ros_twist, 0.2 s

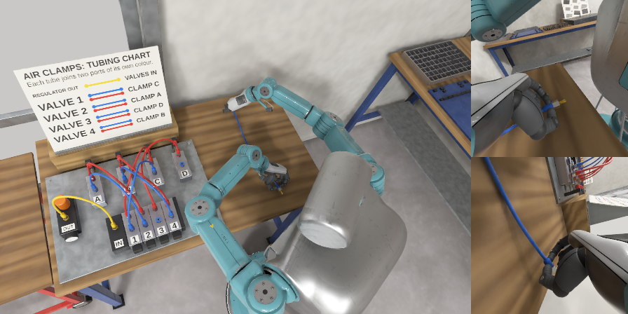R 700 -285 26, 47 -18 -86, 31 95 -3, 1, tips 18 35 106, 20 58 108, 7 43 65. L 296 -149 24, -47 17 -86, 29 96 3, 1, tips 17 -35 106, 19 -57 107, 7 -44 65. Base. Camera 155 425 1125, 28 -43 -86, -70 -70 12

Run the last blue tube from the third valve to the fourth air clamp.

right_twist: {linear: {x: 0.007, y: 0.049, z: 0.115}, angular: {x: 0.45, y: 0.10, z: -0.33}}
right_gripper: {position: 0.000}
right_thumb: {thumb_x: 0.000, thumb_y: 0.000, thumb_z: 0.000}
right_index: {index_x: 0.001, index_y: -0.005, index_z: -0.003}
right_middle: {middle_x: 0.000, middle_y: 0.005, middle_z: -0.004}
left_twist: {linear: {x: 0.068, y: 0.070, z: 0.116}, angular: {x: -0.13, y: -0.42, z: 0.00}}
left_gripper: {position: 0.000}
left_thumb: {thumb_x: 0.000, thumb_y: 0.000, thumb_z: 0.000}
left_index: {index_x: 0.000, index_y: 0.000, index_z: 0.000}
left_middle: {middle_x: 0.000, middle_y: 0.000, middle_z: 0.000}
cmd_vel: {linear: {x: 0.000, y: 0.000}, angular: {z: 0.00}}
